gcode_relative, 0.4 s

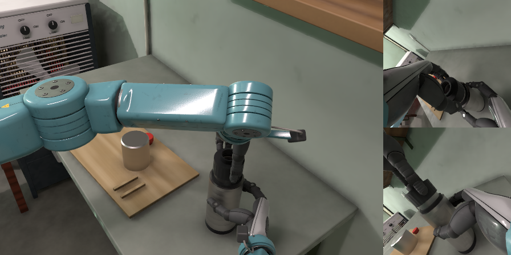R 621 48 104, 1 98 -17, 100 -1 1, 64, tips 15 9 124, 21 88 126, 4 88 125. L 625 54 194, -1 0 -100, -56 -83 0, 71, tips 15 -4 124, 21 -89 126, 4 -90 125. Camera 217 -274 673, 54 58 -61, 75 -65 4

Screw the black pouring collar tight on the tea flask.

T1 G91 G1 X0.0 Y0.0 Z0.0 A0.0 B0.0 C0.0 S49.8
T2 G91 G1 X-0.6 Y0.1 Z-0.1 A0.1 B-0.1 C1.3 S65.7
T2 M100 (thumb) 0.2 -5.4 0.0
T2 M100 (index) 0.0 4.0 0.0
T2 M100 (middle) 0.0 5.7 0.0
